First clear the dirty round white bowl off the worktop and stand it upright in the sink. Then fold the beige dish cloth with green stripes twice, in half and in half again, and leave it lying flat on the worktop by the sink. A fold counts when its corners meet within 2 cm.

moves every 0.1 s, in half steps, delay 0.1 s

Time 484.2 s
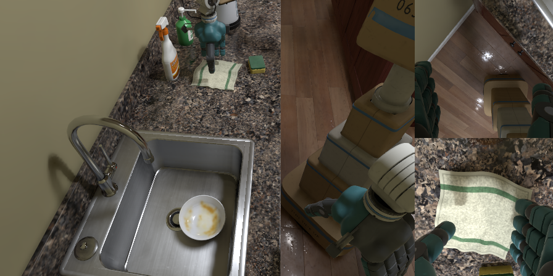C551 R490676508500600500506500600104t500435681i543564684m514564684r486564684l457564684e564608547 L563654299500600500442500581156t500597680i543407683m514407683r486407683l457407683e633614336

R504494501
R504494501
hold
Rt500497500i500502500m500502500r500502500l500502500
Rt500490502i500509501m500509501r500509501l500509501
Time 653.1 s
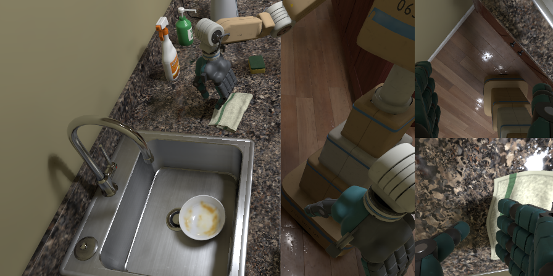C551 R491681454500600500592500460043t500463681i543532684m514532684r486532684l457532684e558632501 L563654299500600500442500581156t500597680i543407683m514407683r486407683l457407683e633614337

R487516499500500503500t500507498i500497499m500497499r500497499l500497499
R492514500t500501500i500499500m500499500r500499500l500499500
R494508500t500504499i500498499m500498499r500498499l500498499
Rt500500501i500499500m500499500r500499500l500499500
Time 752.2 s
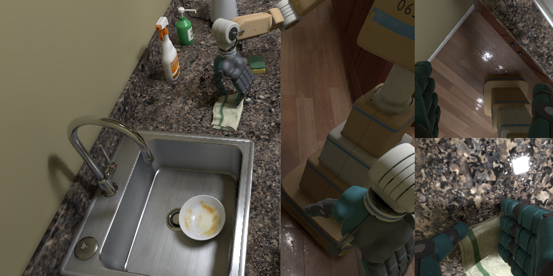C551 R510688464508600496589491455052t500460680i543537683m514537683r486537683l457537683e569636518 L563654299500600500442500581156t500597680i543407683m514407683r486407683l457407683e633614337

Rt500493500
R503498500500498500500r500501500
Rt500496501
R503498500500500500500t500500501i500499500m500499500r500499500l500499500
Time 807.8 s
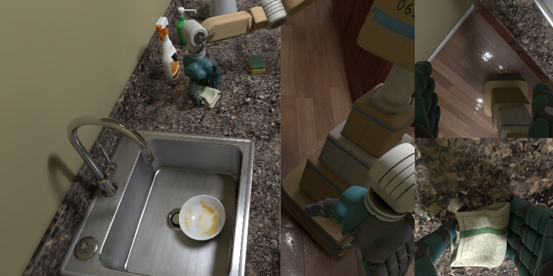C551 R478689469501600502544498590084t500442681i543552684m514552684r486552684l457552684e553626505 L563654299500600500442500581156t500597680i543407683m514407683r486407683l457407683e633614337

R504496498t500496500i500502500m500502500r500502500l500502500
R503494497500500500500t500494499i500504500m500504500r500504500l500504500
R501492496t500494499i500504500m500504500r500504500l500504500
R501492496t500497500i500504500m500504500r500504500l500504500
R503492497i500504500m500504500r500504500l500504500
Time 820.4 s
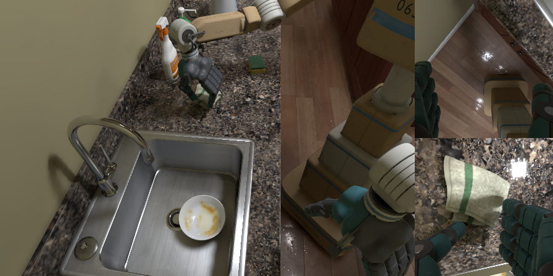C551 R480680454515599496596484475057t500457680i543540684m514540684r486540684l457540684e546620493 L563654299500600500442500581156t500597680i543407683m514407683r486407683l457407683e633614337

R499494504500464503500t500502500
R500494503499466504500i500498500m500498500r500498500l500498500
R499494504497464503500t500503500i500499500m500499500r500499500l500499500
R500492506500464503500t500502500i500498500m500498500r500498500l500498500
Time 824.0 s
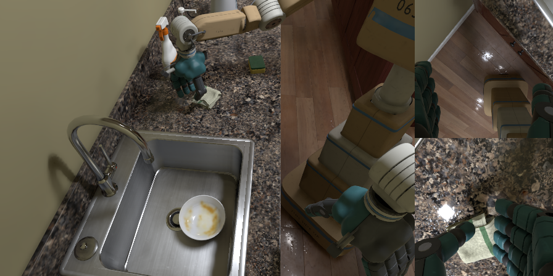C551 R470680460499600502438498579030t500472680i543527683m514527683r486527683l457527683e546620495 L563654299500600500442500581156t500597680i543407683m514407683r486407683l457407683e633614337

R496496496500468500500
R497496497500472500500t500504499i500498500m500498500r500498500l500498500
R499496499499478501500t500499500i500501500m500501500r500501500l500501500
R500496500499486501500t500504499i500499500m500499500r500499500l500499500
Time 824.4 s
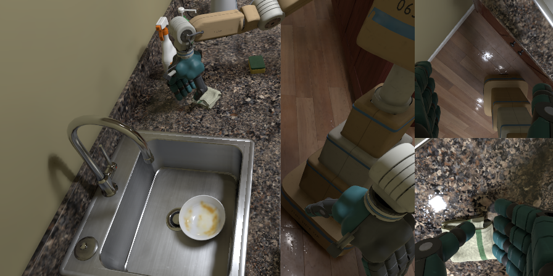C551 R468680459499600502422498562028t500473680i543527683m514527683r486527683l457527683e545619493 L563654299500600500442500581156t500597680i543407683m514407683r486407683l457407683e633614337

R504496501500494500500t500499500i500499500m500499500r500499500l500499500
Rt500501500i500499500m500499500r500499500l500499500
Rt500504499i500498500m500498500r500498500l500498500
Rt500507498i500497499m500497499r500497499l500497499
hold
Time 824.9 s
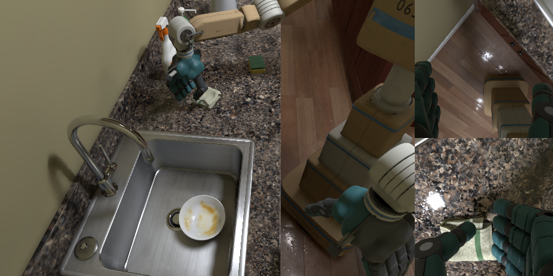C551 R468680459499600501419498558025t500474679i543525683m514525683r486525683l457525683e545619493 L563654299500600500442500581156t500597680i543407683m514407683r486407683l457407683e633614337

R504496501500502503500t500502500i500499500m500499500r500499500l500499500
R506496503500506503500t500495501i500503501m500503501r500503501l500503501
R506496505500510503500t500490502i500505501m500505501r500505501l500505501
R506494508499516504500t500490502
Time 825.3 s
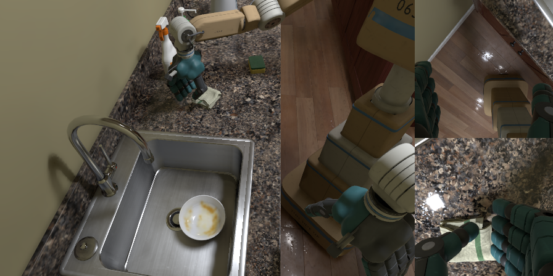C551 R468680459497600501420497560021t500478679i543524683m514524683r486524683l457524683e546620494 L563654299500600500442500581156t500597680i543407683m514407683r486407683l457407683e633614337

R506496511499520504500i500503500m500503500r500503500l500503500
R506496511500522506500
R505496510500522506500i500501500m500501500r500501500l500501500
R505496510500522506500
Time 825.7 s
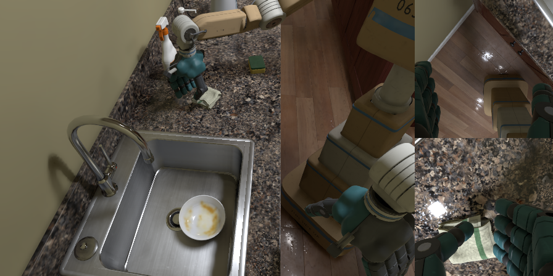C551 R468680461494600502429495570034t500469680i543529683m514529683r486529683l457529683e547621497 L563654300500600500442500581156t500597680i543407683m514407683r486407683l457407683e633614337

R505496510500522506500t500499500
R505496510499522507500
R503496508499522507500
R505496507500524506500
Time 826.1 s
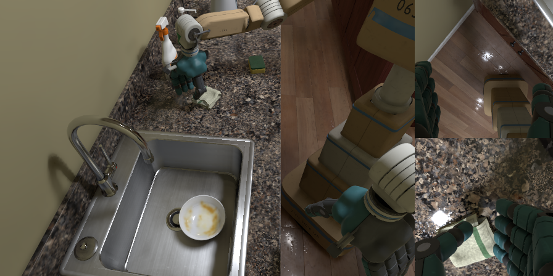C551 R469680463490599503442492581035t500468681i543529683m514529683r486529683l457529683e549623500 L563654299500600500442500581156t500597680i543407683m514407683r486407683l457407683e633614337

R506496505500522506500
R503496503500522506500
R503498503500520506500
R504500501499516504500
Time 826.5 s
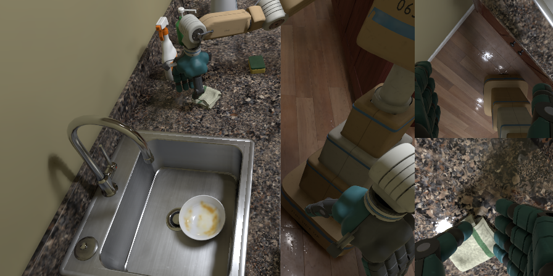C551 R469681465487599505458490590035t500468681i543529683m514529683r486529683l457529683e551625501 L563654300500600500442500581156t500597680i543407683m514407683r486407683l457407683e633614337

R506504500500510503500
R503508500
R503510500
R503506500
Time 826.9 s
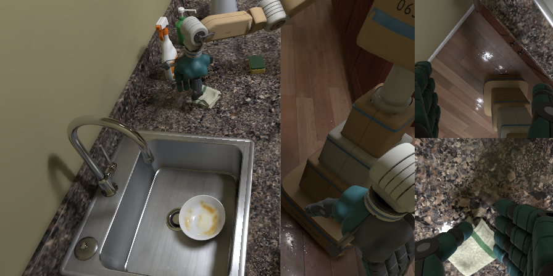C551 R469683465485599506466489593035t500468681i543529683m514529683r486529683l457529683e552626501 L563654299500600500442500581156t500597680i543407683m514407683r486407683l457407683e633614337

hold
hold
hold
R504498501
R504502501
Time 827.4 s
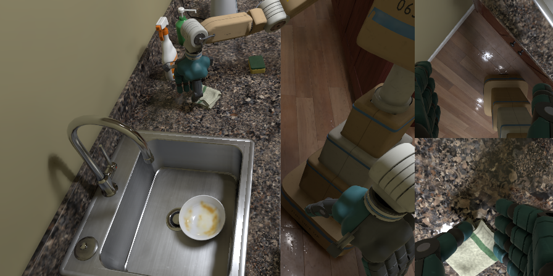C551 R469684465485599506465489593035t500468681i543529683m514529683r486529683l457529683e552626501 L563654300500600500442500581156t500597680i543407683m514407683r486407683l457407683e633614337

R504506501
R504504501
R503504500
R503502500
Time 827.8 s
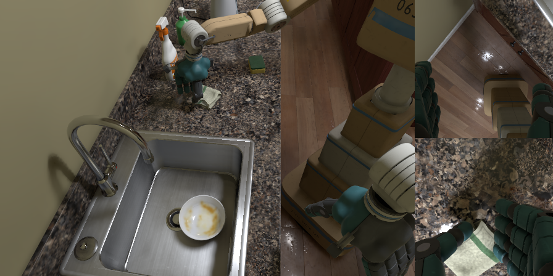C551 R469685465485599506465489593035t500468681i543529683m514529683r486529683l457529683e552627501 L563654299500600500442500581156t500597680i543407683m514407683r486407683l457407683e633614337

R504502498
R504502498
R503502500
R503502500
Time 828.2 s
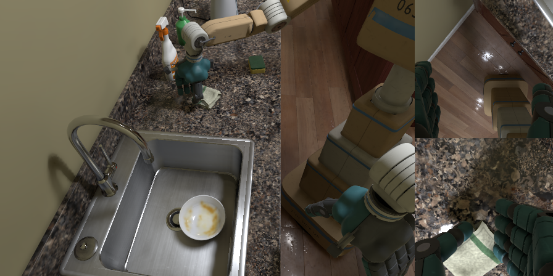C551 R469687465485599506465489593035t500468680i543529683m514529683r486529683l457529683e552627500 L563654300500600500442500581156t500597680i543407683m514407683r486407683l457407683e633614337

R506504500t500499500
R503496500
R504494501
Rt500498500
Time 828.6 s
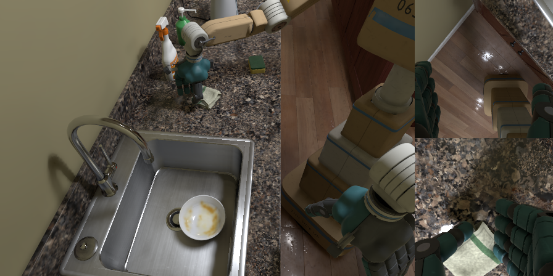C551 R468686465485599506465489593035t500469680i543529683m514529683r486529683l457529683e552627500 L563654299500600500442500581156t500597680i543407683m514407683r486407683l457407683e633614337

Rl500501500
hold
Rt500498501
hold
R503500500497500500500
R503500500496500502500
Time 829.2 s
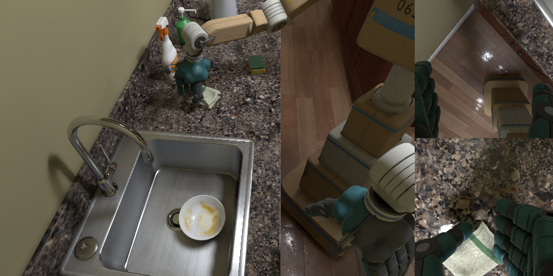C551 R469687465485599506465489593036t500467680i543529683m514529683r486529683l457529683e553627500 L563654300500600500442500581156t500597680i543407683m514407683r486407683l457407683e633614337

R504500501
R503500500t500502500i500498500m500498500r500498500l500498500
R503500497500494500500t500504499
R503500494501488499500t500509497i500496499m500496499r500496499l500496499
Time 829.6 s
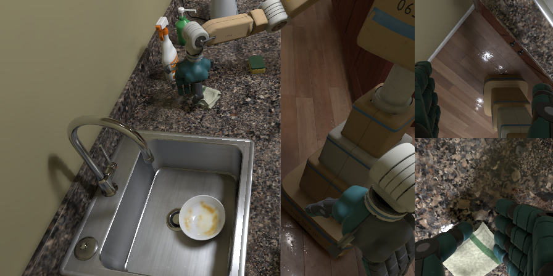C551 R469687465485599504465491593036t500468680i543529683m514529683r486529683l457529683e553627501 L563654300500600500442500581156t500597680i543407683m514407683r486407683l457407683e633614337

R501500493503486500500t500515495i500494498m500494498r500494498l500494498
R501498493501484501500t500518494i500492498m500492498r500492498l500492498
R503498494501484501500t500516494i500493498m500493498r500493498l500493498
R503498494501482501500t500512496i500494499m500494499r500494499l500494499
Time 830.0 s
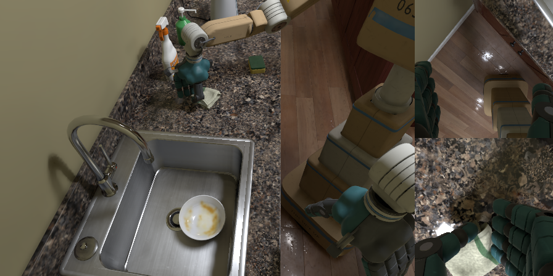C551 R468687463485599504456490589018t500479677i543523682m514523682r486523682l457523682e553627500 L563654299500600500442500581156t500597680i543407683m514407683r486407683l457407683e633614337

R502498491501480501500t500509497i500494499m500494499r500494499l500494499
R502498491503482500500t500506499
Ri500496500m500496500r500496500l500496500
R504498498500498500500t500502501
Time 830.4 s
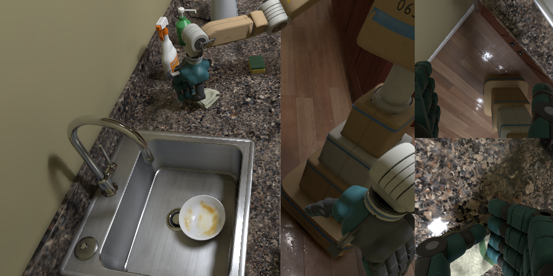C551 R468688462485599504444488582001t500490673i543516681m514516681r486516681l457516681e552627499 L563654300500600500442500581156t500597680i543407683m514407683r486407683l457407683e633614337

Rt500500502
R504498501499500501500t500499503i500499501m500499501r500499501l500499501
Rt500497503i500500501m500500501r500500501l500500501
R503496500t500496502
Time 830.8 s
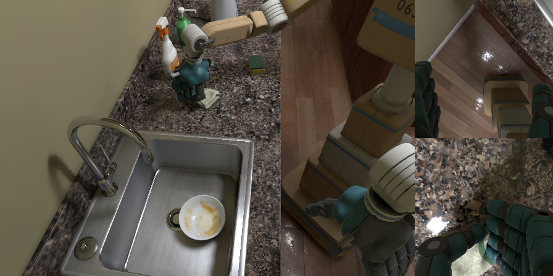C551 R468688462485599504443488581000t500490675i543515681m514515681r486515681l457515681e553627499 L563654299500600500442500581156t500597680i543407683m514407683r486407683l457407683e633614337

R503494500t500493503i500502501m500502501r500502501l500502501
R503492500t500490503i500504501m500504501r500504501l500504501
R503488500t500483503i500511501m500511501r500511501l500511501
R503484503t500489503i500505501m500505501r500505501l500505501
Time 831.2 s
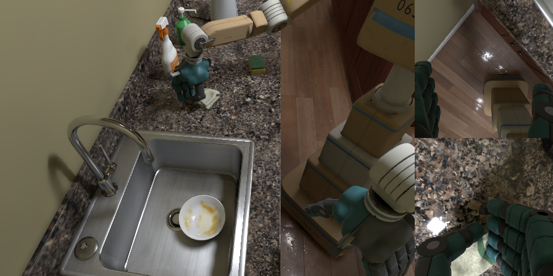C551 R468687462485599503443488581006t500485678i543517682m514517682r486517682l457517682e552627499 L563654299500600500442500581156t500597680i543407683m514407683r486407683l457407683e633614337

R503480503t500485503i500508501m500508501r500508501l500509501
R501478501t500492501i500503500m500503500r500503500l500503500
R503474500t500490500i500508500m500508500r500508500l500508500
R503476500t500498500i500502500m500502500r500502500l500502500
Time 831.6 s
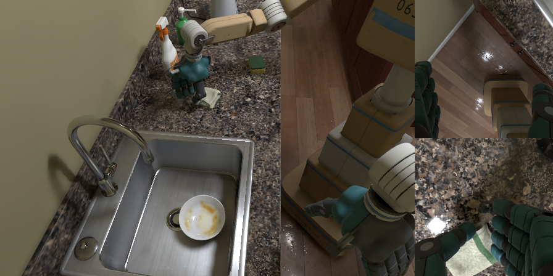C551 R468684462484599503443488581028t500471681i543525684m514525684r486525684l457525684e552626500 L563654300500600500442500581156t500597680i543407683m514407683r486407683l457407683e633614337

R506484500500504500500t500494500i500507500m500507500r500507500l500507500
R506492500499510499500t500497500i500503500m500503500r500503500l500503500
R507494501499516499500t500492500i500508500m500508500r500508500l500508500
R509494502499522499500t500497500i500502500m500502500r500502500l500502500
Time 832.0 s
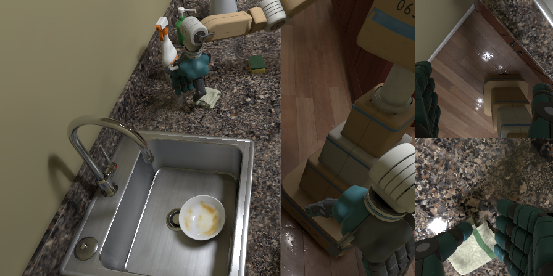C551 R468681462485599503446489583039t500466680i543531684m514531684r486531684l457531684e551626500 L563654299500600500442500581156t500597680i543407683m514407683r486407683l457407683e633614337

R512494505497526497500t500493500i500506500m500506500r500506500l500506500
R512494505497530497500t500497500i500502500m500502500r500502500l500502500
R512494505497530497500t500492500i500507500m500507500r500507500l500507500
R513494504497530497500t500497500i500502500m500502500r500502500l500502500
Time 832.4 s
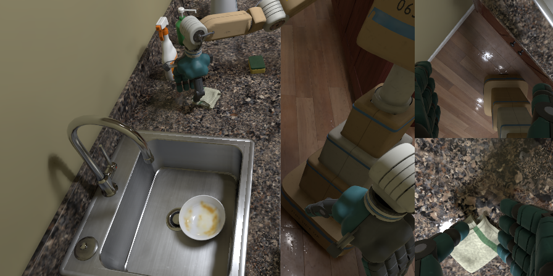C551 R470681463488599505466491594050t500461680i543537684m514537684r486537684l457537684e551625501 L563654300500600500442500581156t500597680i543407683m514407683r486407683l457407683e633614337

R512494505497532497500t500493500i500507500m500507500r500507500l500507500
R512492505497532497500t500497500i500502500m500502500r500502500l500502500
R512492505497530497500t500492500i500507500m500507500r500507500l500507500
R511494502497530497500t500497500i500502500m500502500r500502500l500502500
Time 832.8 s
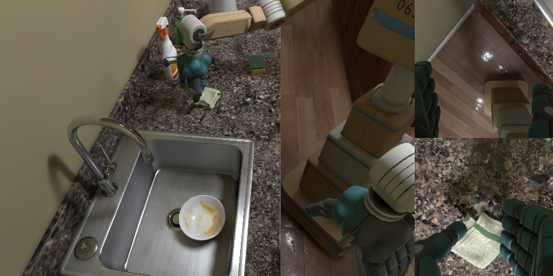C551 R472681464491599505486494599060t500456680i543542684m514542684r486542684l457542684e551625501 L563654299500600500442500581156t500597680i543407683m514407683r486407683l457407683e633614337

R511496502497530497500t500492500i500507500m500507500r500507500l500507500
R512494505497530497500t500497500i500502500m500502500r500502500l500502500
R513494507497530497500t500492500i500507500m500507500r500507500l500507500
R513494504497530497500t500497500i500502500m500502500r500502500l500502500
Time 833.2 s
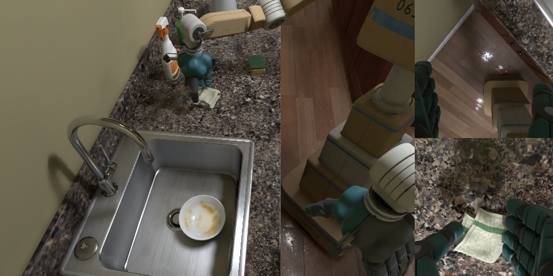C551 R474680465494600504512497599070t500451680i543547684m514547684r486547684l457547684e551625502 L563654299500600500442500581156t500597680i543407683m514407683r486407683l457407683e633614337

R513494504498530496500t500492500i500507500m500507500r500507500l500507500
R512494505498530496500t500497500i500502500m500502500r500502500l500502500
R512494505497530497500t500492500i500507500m500507500r500507500l500507500
R512494505497530497500t500497500i500502500m500502500r500502500l500502500
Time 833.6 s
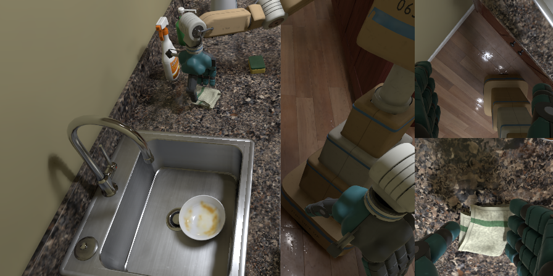C551 R476680466498600503535498594080t500445681i543552684m514552684r486552684l457552684e551624504 L563654299500600500442500581156t500597680i543407683m514407683r486407683l457407683e633614337

R512494505497526497500t500492500i500507500m500507500r500507500l500507500
R510496504499522499500t500497500i500503500m500503500r500503500l500503500
R509496502499516499500t500492500i500508500m500508500r500508500l500508500
R507496501499512499500t500488500i500511500m500511500r500511500l500511500
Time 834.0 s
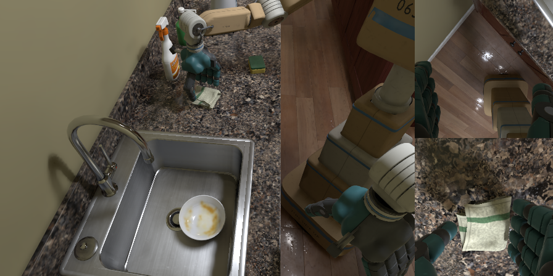C551 R477680467500600502551499586091t500441681i543557684m514557684r486557684l457557684e551624505 L563654300500600500442500581156t500597680i543407683m514407683r486407683l457407683e633614337

Rt500486500i500514500m500514500r500514500l500514500
hold
hold
hold
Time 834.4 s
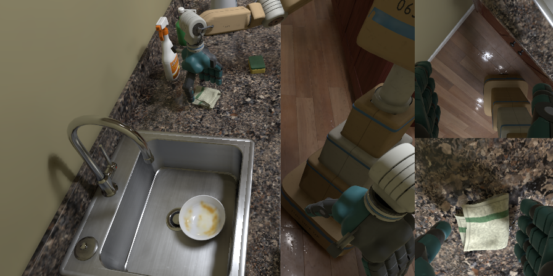C551 R478680467500600501555499583115t500429681i543570684m514570684r486570684l457570684e551624505 L563654299500600500442500581156t500597680i543407683m514407683r486407683l457407683e633614337

hold
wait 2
R500496500
hold
hold
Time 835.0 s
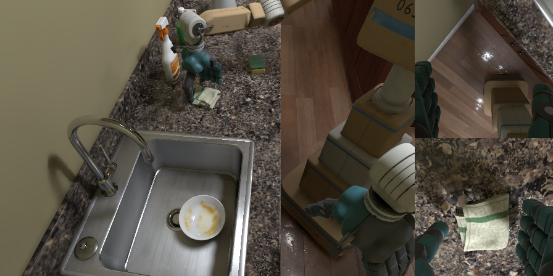C551 R477680467500600501555499584119t500426681i543571684m514571684r486571684l457571684e551624505 L563654299500600500442500581156t500597680i543407683m514407683r486407683l457407683e633614337

R506494500
R506492497500504500500t500501500
R504490496500510500500t500504500i500498500m500498500r500498500l500498500
R504490493500516500500t500503500i500496500m500496500r500496500l500496500
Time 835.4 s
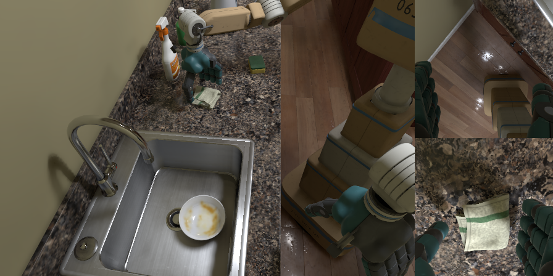C551 R478680466501600501556499583119t500426681i543572684m514572684r486572684l457572684e551624505 L563654300500600500442500581156t500597680i543407683m514407683r486407683l457407683e633614337

R502494491500520500500t500505500i500498500m500498500r500498500l500498500
R501494490501526499500t500501500
R501494490501528499500t500504500i500494500m500494500r500494500l500494500
R502492489501530499500t500504500i500490500m500490500r500490500l500490500
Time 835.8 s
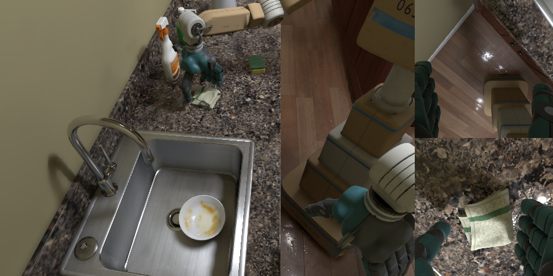C551 R477679465502600502568498573114t500430681i543569684m514569684r486569684l457569684e550623503 L563654299500600500442500581156t500597680i543407683m514407683r486407683l457407683e633614337

R504494490501530499500t500507500i500489500m500489500r500489500l500489500
R502494489501528499500t500511500i500490500m500490500r500490500l500490500
R502494489501528499500t500505500i500499500m500499500r500499500l500499500
R501494490501530499500t500501500i500499500m500499500r500499500l500499500
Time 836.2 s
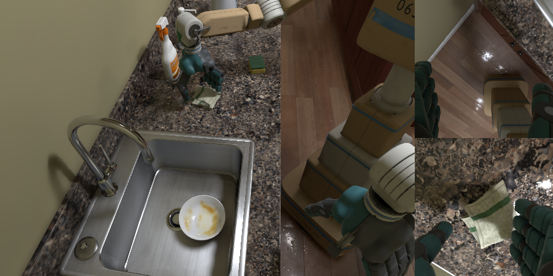C551 R477678462503600502582496556098t500435681i543558684m514558684r486558684l457558684e549622500 L563654299500600500442500581156t500597680i543407683m514407683r486407683l457407683e633614337

R501496490501530499500t500504500i500495500m500495500r500495500l500495500
R502496489501530499500t500509500i500489500m500489500r500489500l500489500
R504494490501528499500t500511500i500488500m500488500r500488500l500488500
R504494490500528497500t500511500i500495500m500495500r500495500l500495500
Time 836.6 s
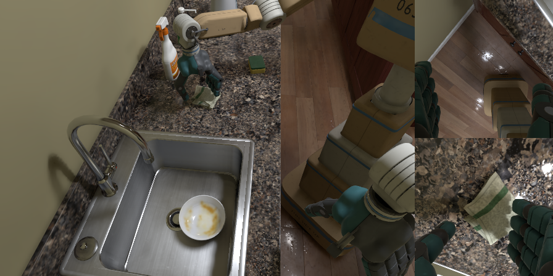C551 R477678460506600502594494533084t500441681i543551684m514551684r486551684l457551684e547621496 L563654299500600500442500581156t500597680i543407683m514407683r486407683l457407683e633614337

R501496490500528494500t500511500i500495500m500495500r500495500l500495500
R501496490501528493500t500510500i500495500m500495500r500495500l500495500
R502496491501528493500t500506500
R504498493498528493500t500505500i500495500m500495500r500495500l500495500
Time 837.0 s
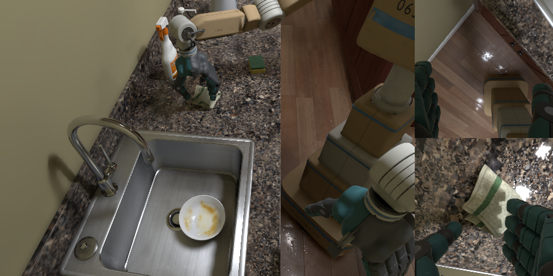C551 R476678458510599501598490515068t500451681i543545684m514545684r486545684l457545684e545619493 L563654300500600500442500581156t500597680i543407683m514407683r486407683l457407683e633614337

R502498491498528493500t500505500i500494500m500494500r500494500l500494500
R502498491501528493500t500505500i500494500m500494500r500494500l500494500
R504496490501530493500t500505500i500494500m500494500r500494500l500494500
R504498493500530494500t500506500i500494500m500494500r500494500l500494500
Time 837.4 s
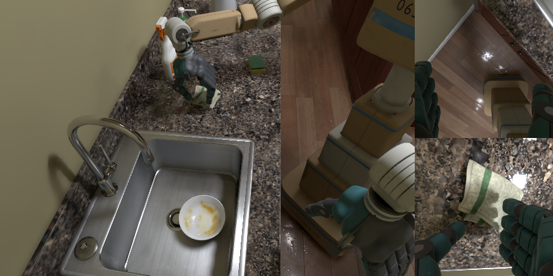C551 R476679456516599498598484494057t500456681i543539684m514539684r486539684l457539684e543616490 L563654300500600500442500581156t500597680i543407683m514407683r486407683l457407683e633614337

R504498493498528493500t500506500i500494500m500494500r500494500l500494500
R504500496498524493500t500506500i500494500m500494500r500494500l500494500
R504498496500520494500t500506500i500495500m500495500r500495500l500495500
R506498497500516497500t500506500
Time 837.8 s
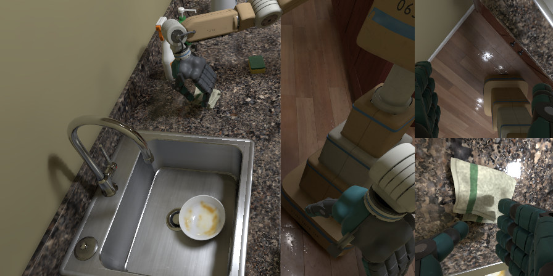C551 R476680454521598494594478473045t500461681i543532684m514532684r486532684l457532684e541613487 L563654300500600500442500581156t500597680i543407683m514407683r486407683l457407683e633614337

R507496495500512497500t500505498i500498499m500498499r500498499l500498499
Rt500507498i500497499m500497499r500497499l500497499
Rt500502500i500499500m500499500r500499500l500499500
hold
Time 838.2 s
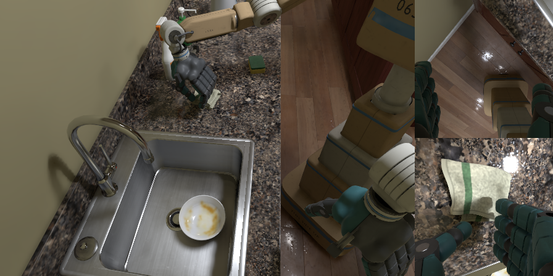C551 R476680453523597492590476465035t500467680i543528683m514528683r486528683l457528683e540612486 L563654300500600500442500581156t500597680i543407683m514407683r486407683l457407683e633614337

Ri500501500m500501500r500501500l500501500
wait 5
R507498501500502503500
R510502501
R511504502500502503500
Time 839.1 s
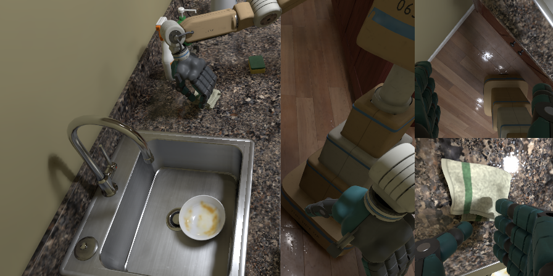C551 R476680453522597492591477465035t500468681i543529683m514529683r486529683l457529683e541612487 L563654299500600500442500581156t500597680i543407683m514407683r486407683l457407683e633614337

R509506502500502503500
R507506501500500503500
R507508501
R507506501
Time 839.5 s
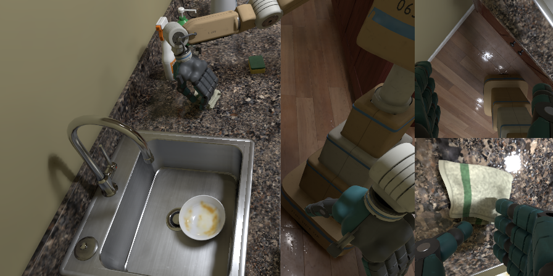C551 R477683453520598492591478464035t500468681i543529683m514529683r486529683l457529683e542615488 L563654300500600500442500581156t500597680i543407683m514407683r486407683l457407683e633614337

R507506501
R507504501
R506502503
R504502501
